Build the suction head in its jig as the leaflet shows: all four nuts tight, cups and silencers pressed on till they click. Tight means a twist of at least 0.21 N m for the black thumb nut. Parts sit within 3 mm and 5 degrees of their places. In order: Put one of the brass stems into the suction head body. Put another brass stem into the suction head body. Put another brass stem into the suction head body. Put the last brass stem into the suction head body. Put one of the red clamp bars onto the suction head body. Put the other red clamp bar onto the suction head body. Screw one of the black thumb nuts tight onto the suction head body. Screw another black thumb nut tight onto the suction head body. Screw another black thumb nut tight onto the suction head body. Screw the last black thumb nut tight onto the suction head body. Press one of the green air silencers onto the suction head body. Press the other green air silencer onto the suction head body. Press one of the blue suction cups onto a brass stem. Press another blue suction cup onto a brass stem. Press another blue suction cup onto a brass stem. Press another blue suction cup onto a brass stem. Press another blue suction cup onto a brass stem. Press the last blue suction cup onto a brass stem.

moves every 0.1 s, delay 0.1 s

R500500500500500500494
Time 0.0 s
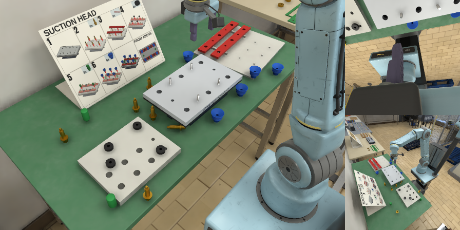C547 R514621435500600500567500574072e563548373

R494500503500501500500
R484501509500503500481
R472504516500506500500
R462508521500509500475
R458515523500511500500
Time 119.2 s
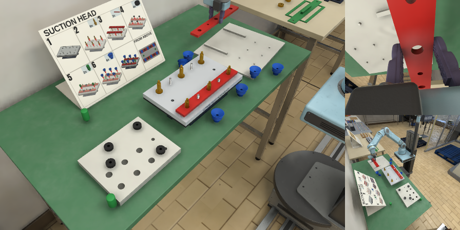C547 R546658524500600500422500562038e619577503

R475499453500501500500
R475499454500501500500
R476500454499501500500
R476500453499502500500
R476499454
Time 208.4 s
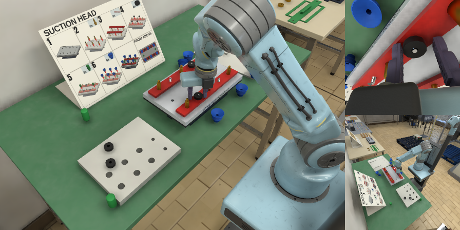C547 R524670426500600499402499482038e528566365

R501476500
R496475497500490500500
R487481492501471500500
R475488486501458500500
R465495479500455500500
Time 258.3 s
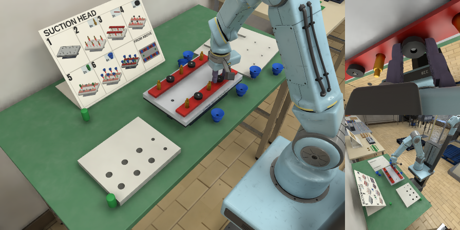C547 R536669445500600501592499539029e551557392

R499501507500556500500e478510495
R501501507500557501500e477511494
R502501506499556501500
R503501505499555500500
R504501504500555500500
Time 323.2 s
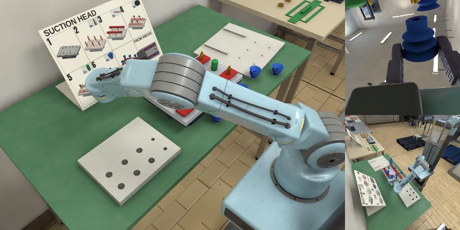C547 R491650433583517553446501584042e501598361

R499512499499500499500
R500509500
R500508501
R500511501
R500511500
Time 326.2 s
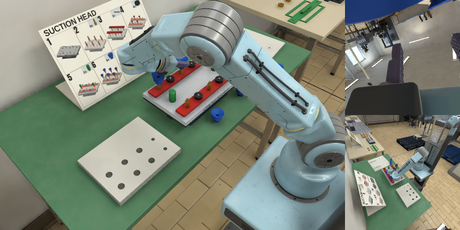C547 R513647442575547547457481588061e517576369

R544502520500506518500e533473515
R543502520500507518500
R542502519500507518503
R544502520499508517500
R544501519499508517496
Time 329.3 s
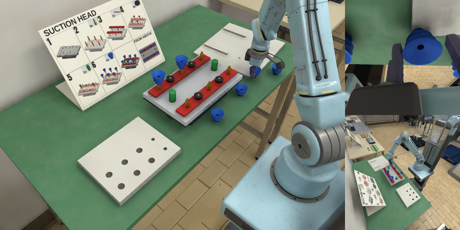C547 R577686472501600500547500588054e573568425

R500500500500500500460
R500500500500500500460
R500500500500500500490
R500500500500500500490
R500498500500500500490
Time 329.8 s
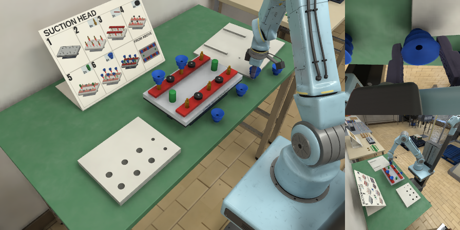C547 R577686472501600500547500588043e573568425

R500489499
R498478498
R491467494
R483461489
R478458485
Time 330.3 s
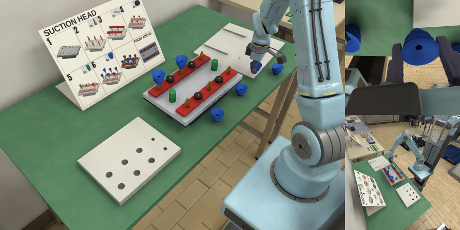C547 R575677471501600500547500588042e573563418

R475459484
R471462482
R468468479
R463476476
R461485474
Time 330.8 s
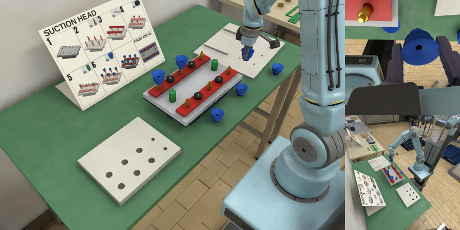C547 R563657463501600500547499588042e571552399

R469497480e491497486
R480504487e490500494
R490505495
hold
hold
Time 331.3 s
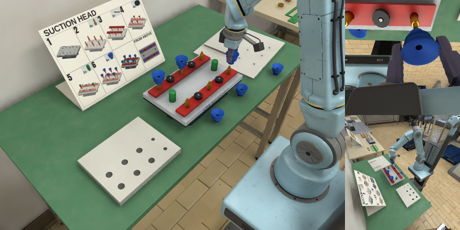C547 R547653452501600500547500588042e568551392

hold
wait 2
R500505500
R499509501
R499510501
R500508500
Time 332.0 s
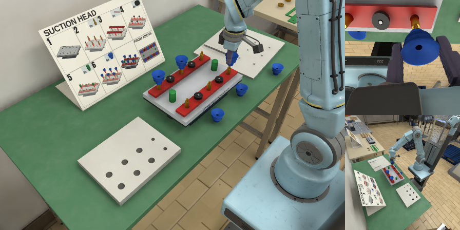C547 R547655452501600500547500588042e567551393

R500508500
R500507500
R500508500
R500506500
hold
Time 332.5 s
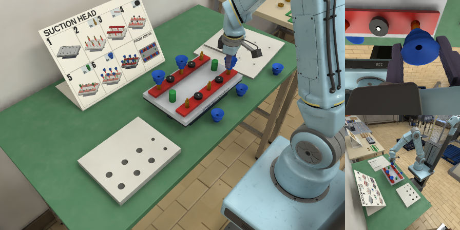C547 R547659453501600500547500588042e565553395

hold
R500502500
R500500500
R500499499
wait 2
R500499500500500500514
R500499500500500500512
hold
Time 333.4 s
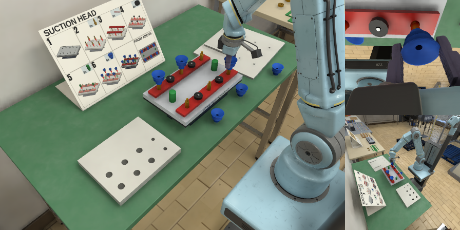C547 R547659453501600500547499588043e565553395

hold
R500500499500500500503
R499500498
R499495498
R500486499
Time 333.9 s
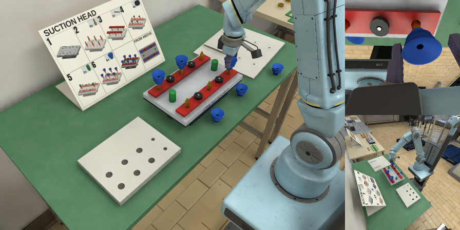C547 R546659452501600500547499588057e565552395

R509481504500501500500
R525482513500503500500
R538488520500504500500
R546495524500504500500
R549500525500504500504
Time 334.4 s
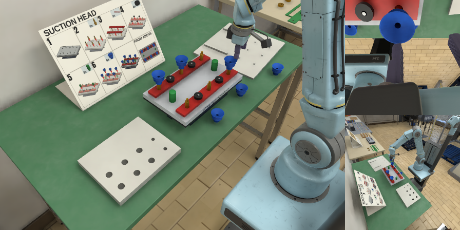C547 R556651457501600500550499587057e571550393

R549501525500505500500
R550500526500505500500
R550500526500505500500
R548503525500505500500
R548507524500505500500
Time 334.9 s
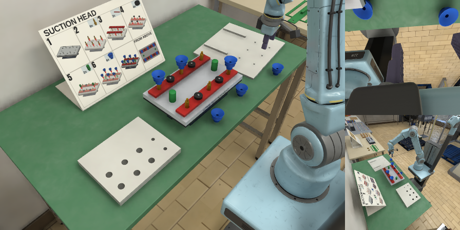C547 R583651471501600500557500582061e577553404

R539519521500505500500
R525537514501505500503
R512549507501505500503
R504553502500505500496
R500547500500504500500e496521527
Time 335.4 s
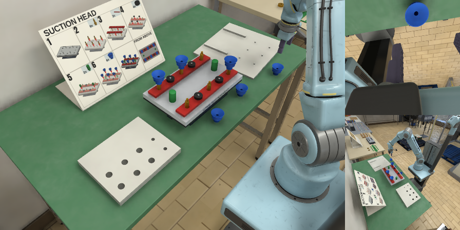C547 R600666480500600500565500576064e582562420

R499536500e497517520
R499522499501501500500
hold
R500501500
R500500500
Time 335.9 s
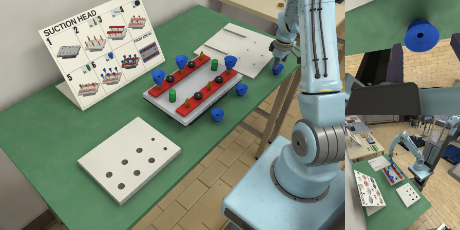C547 R600682480500600500568500574060e582570429

hold
R500504500
R500510501499500500500
R500514502499500499494
R501512502
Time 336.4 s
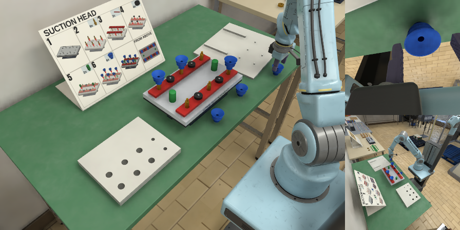C547 R600684480500600500568500574060e582571431

R501508501500500500500
hold
hold
R500500500500500500460
R500500500500500500460
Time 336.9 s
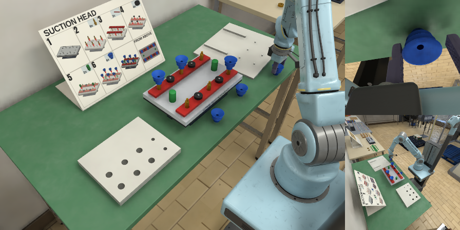C547 R601688481501600499568500574054e582573433

R500500500500500500460
R500500500500500500490
R500500500500500500490
R500500500500500500490
R499498500
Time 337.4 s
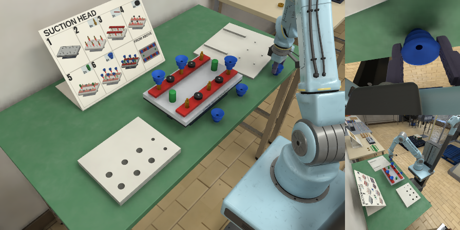C547 R601688481501600499568500574043e582573433

R499489500
R495479499
R480475498
R464477497
R454477497
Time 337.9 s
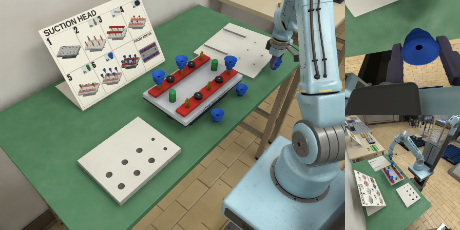C547 R597681480500600499568500573042e580569428

R454476497
R454475497
R453474496
R454474496
R455474497
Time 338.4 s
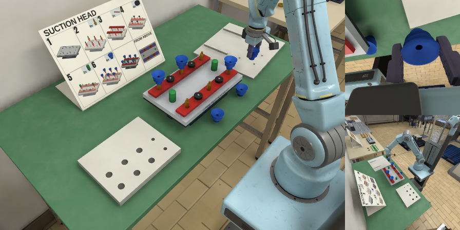C547 R572667479501600500568500574042e567563417

R453475497e481496482
R453478496
R451482496
R450486497
R449491497
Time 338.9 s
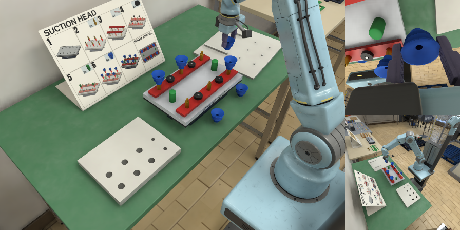C547 R543654476501600500568500573042e558561408

R450495497
R460501497
R474506498
R488505499
R496502500
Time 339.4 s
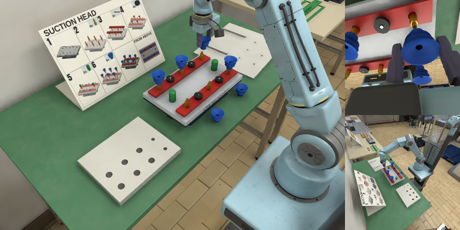C547 R522653475501600499568500574042e548565406

hold
hold
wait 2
R501504501501500501500
R501508501
R501509501500500501500
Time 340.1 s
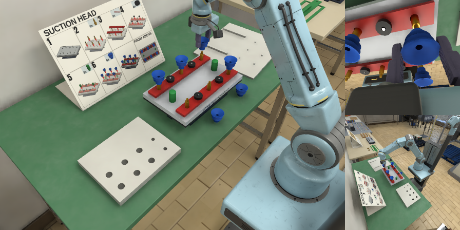C547 R522654475500600500568500574042e547565407

R500508500
R500507500
R500507500
R500507500
R500506500
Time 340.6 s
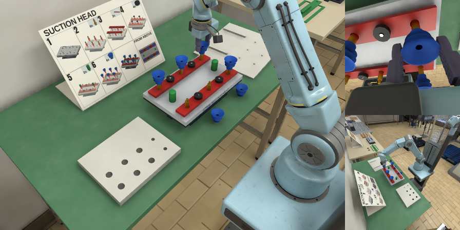C547 R522659475499600500568501574042e547567408

R500504500
hold
hold
R500501500
R500499500
hold
R500498500
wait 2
R500498500500500500514
R500498500500500500511
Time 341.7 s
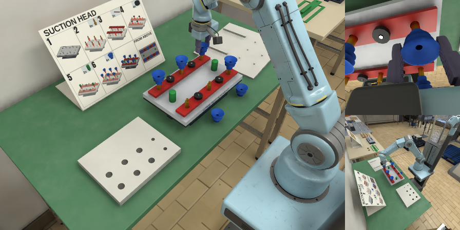C547 R522660475499600500568500574042e547567408

hold
hold
R501500500500500500504
R500500499
R499495498
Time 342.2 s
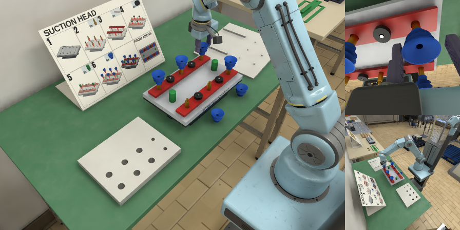C547 R522659475499600500568500574054e547567408

R499487499
R506482495500498501500
R519483486500493503500
R531488478501491503500
R537495475501491503500
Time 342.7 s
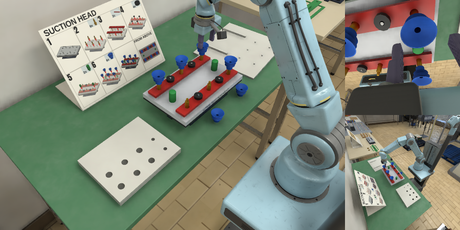C547 R525653472497600500564502577058e552562404

R539499473501491503504
R541500472501491503500
R540500472502491503500
R540500473502491503500
R539505474502490504500
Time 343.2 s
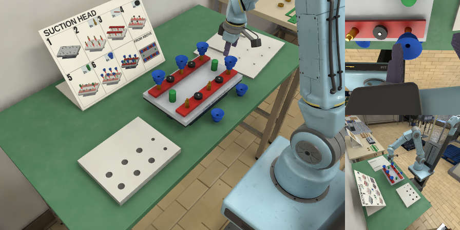C547 R545651459492600502552503586062e569551393

R536514476502489504500
R527526481502489504500
R514538490502490503503
R505546497502491503503
R501547500502491503503
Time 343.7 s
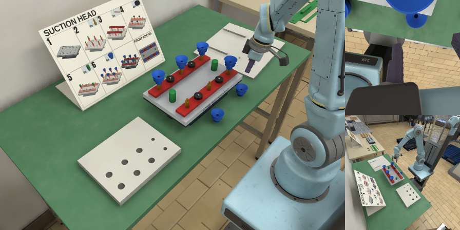C547 R563659447484599503534502594062e578549393

R499539500502493502495e500516537
R498530500502496501500e501514529
R497518501e502509518
R499507500e502504508
R500501500500500501500e501501502
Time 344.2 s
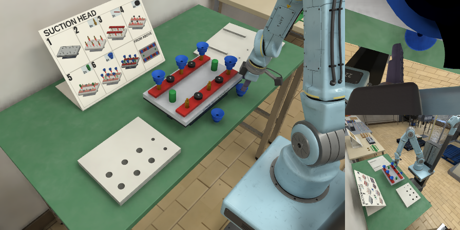C547 R563681447480598504522500598060e578556410

R500500500
hold
hold
hold
R499504501500500500497
R499508502500500499494
